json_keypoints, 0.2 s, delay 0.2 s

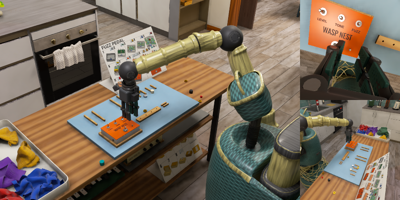R 575 205 134, 0 0 -100, 4 -100 0, 33. Base. Camera -419 999 1080, 60 -56 -57, -68 -73 0
{"arm": {"points": [574.8, 205.0, 254.2, 573.9, 231.8, 134.3, 576.2, 178.8, 134.2]}, "base": [0.0, 0.0, 0.000]}

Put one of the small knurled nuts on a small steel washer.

{"arm": {"points": [607.4, 89.1, 239.5, 605.8, 114.9, 119.4, 609.4, 62.0, 119.7]}}
